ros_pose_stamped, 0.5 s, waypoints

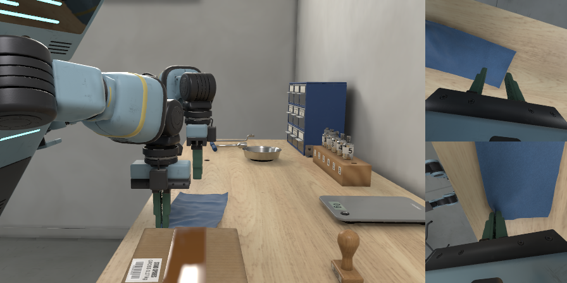R 503 -110 16, 1 1 -100, 100 1 1, 3. L 561 90 72, 0 0 -100, -1 100 0, 40. Camera 617 -848 286, -2 99 -15, 100 2 1
right_pose: {position: {x: 0.5029, y: -0.1104, z: 0.0158}, orientation: {x: 0.705, y: 0.709, z: 0.005, w: 0.000}}
right_gripper: {position: 0.0026}
left_pose: {position: {x: 0.5612, y: 0.0903, z: 0.0719}, orientation: {x: -0.004, y: 1.000, z: -0.001, w: 0.002}}
left_gripper: {position: 0.0400}

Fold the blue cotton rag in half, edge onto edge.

right_pose: {position: {x: 0.4838, y: -0.1104, z: 0.0208}, orientation: {x: 0.705, y: 0.709, z: 0.003, w: -0.004}}
right_gripper: {position: 0.0186}
left_pose: {position: {x: 0.5612, y: 0.0902, z: 0.0717}, orientation: {x: -0.004, y: 1.000, z: 0.000, w: 0.002}}
